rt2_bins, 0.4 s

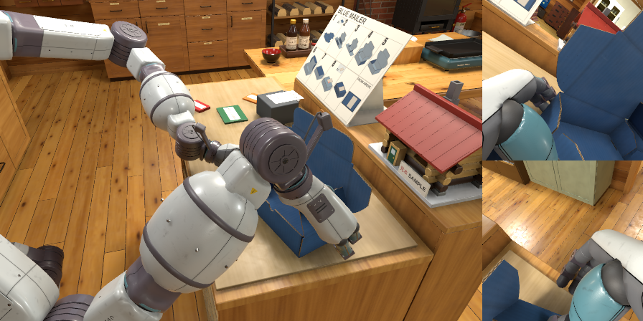R 836 -329 896, 37 52 -77, 34 -85 -41, 43, tips 22 27 153, 30 90 154, 6 90 154. L 787 -99 820, 28 -89 -37, -96 -29 -1, 119, tips 22 14 150, 30 -136 147, 6 -135 153. Base. Camera 538 -760 1388, 21 79 -57, 96 -26 -1

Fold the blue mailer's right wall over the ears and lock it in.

0 128 130 127 127 128 125 159 127 127 128 128 128 128 128 128 128 128 128 128 128 128 128 10 128 128 128 128 128 128 128 129 128 128 128 128
